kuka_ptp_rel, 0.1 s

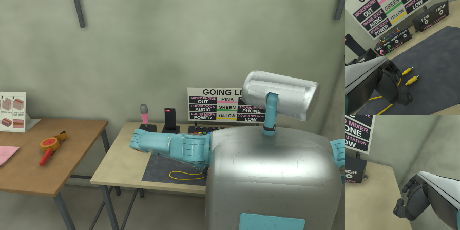R joints 16 40 -27 132 1 -88 80, 467 -261 116, 31 15 -94, 80 -57 17, 11, tips 17 29 106, 17 66 108, 6 43 74. L joints 67 62 -114 136 -1 -71 115, 345 211 21, 5 -17 -98, -99 -16 -2, 17, tips 17 -24 106, 17 -68 108, 6 -44 74. Torso joints 320. Base. Camera -622 170 967, 84 18 -51, 17 -98 -6

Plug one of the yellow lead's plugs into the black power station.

R: GRIP(10.8)
L: GRIP(14.4)
L: SET_thumb({thumb_x -0.6, thumb_y 7.5, thumb_z -0.3})
L: SET_index({index_x 1.1, index_y 0.0, index_z -1.2})
L: SET_middle({middle_x 0.0, middle_y 0.1, middle_z -1.0})
